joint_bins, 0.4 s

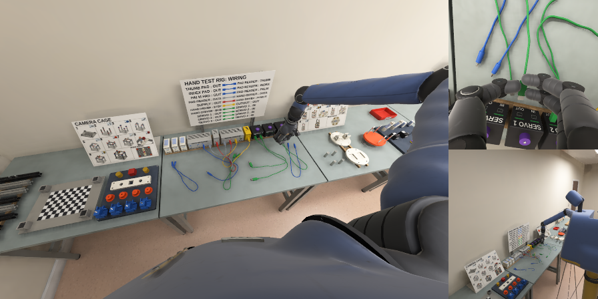R joints 91 61 -121 92 -59 -1 19, 715 -556 69, 1 1 -100, -20 98 0, 3, tips 0 -15 159, 15 6 157, -15 14 161. Torso joints 851. Base. Head -12 52. Camera 130 -24 859, 60 -12 -79, -21 -98 0

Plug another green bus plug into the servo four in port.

124 136 135 111 127 134 116 0 128 128 128 128 128 128 128 128 128 137 128 128 128 128 128
